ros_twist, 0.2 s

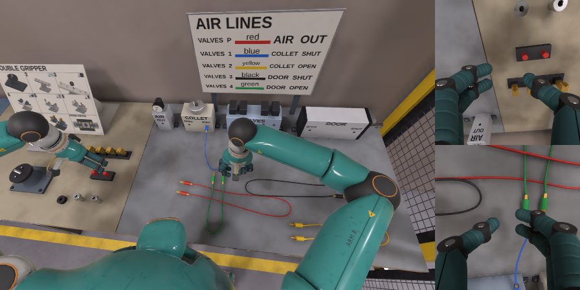R 402 -137 77, -1 10 -100, -5 99 10, 21, tips 0 -19 145, 12 18 147, -12 18 147. L 350 320 156, 8 -1 -100, 16 99 0, 40, tips 0 29 145, 12 -28 147, -12 -28 146. Base. Camera 106 -171 732, 51 14 -85, 13 -99 -8

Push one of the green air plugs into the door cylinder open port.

right_twist: {linear: {x: -0.010, y: 0.101, z: 0.005}, angular: {x: -0.16, y: -0.17, z: 0.21}}
right_gripper: {position: 0.021}
right_thumb: {thumb_x: 0.000, thumb_y: 0.000, thumb_z: 0.000}
right_index: {index_x: 0.000, index_y: 0.000, index_z: 0.000}
right_middle: {middle_x: 0.000, middle_y: 0.000, middle_z: 0.000}
left_twist: {linear: {x: 0.000, y: 0.000, z: 0.000}, angular: {x: 0.00, y: 0.00, z: 0.00}}
left_gripper: {position: 0.040}
left_thumb: {thumb_x: 0.000, thumb_y: 0.000, thumb_z: 0.000}
left_index: {index_x: 0.000, index_y: 0.000, index_z: 0.000}
left_middle: {middle_x: 0.000, middle_y: 0.000, middle_z: 0.000}
cmd_vel: {linear: {x: 0.000, y: 0.000}, angular: {z: 0.00}}
